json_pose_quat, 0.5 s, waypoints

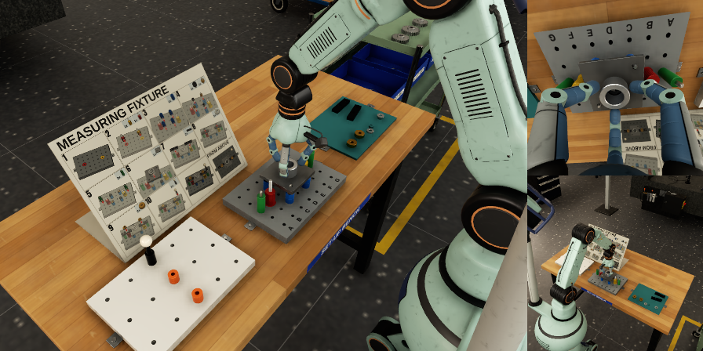R 433 -24 944, 0 0 -100, 58 81 0, 51, tips 0 -34 146, 28 16 146, -29 17 146. Base. Camera 4 610 1619, 45 -57 -69, -78 -63 1
{"arm": {"position": [0.433, -0.024, 0.944], "rotation": [0.001, -0.305, -0.952, -0.001], "gripper": 0.051, "thumb": [0.000, -0.034, 0.146], "index": [0.028, 0.016, 0.146], "middle": [-0.029, 0.017, 0.146]}, "base": [0.000, 0.000, 0.000]}

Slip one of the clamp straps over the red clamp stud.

{"arm": {"position": [0.432, -0.023, 0.966], "rotation": [0.002, -0.305, -0.952, -0.001], "gripper": 0.057, "thumb": [0.000, -0.036, 0.146], "index": [0.032, 0.018, 0.146], "middle": [-0.032, 0.018, 0.146]}}
